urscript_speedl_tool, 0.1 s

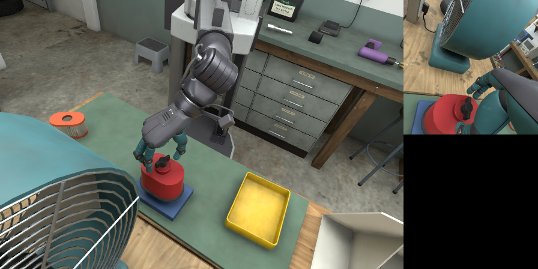R -30 453 352, 1 100 -1, -88 0 -47, 54, tips 15 13 122, 24 83 123, 6 82 122, -8 31 78, -19 32 71. Camera 610, 9 71 70, 99 -13 0

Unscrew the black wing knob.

speedl(in_tool([-0.002, 0.002, -0.002, 0.01, -0.04, 1.18]), a=5)
rq_move(104)
set_thumb([0.000, 0.000, 0.000])
set_index([0.000, 0.000, 0.000])
set_middle([0.000, 0.000, 0.000])
set_ring([0.000, 0.000, 0.000])
set_little([0.000, 0.000, 0.000])
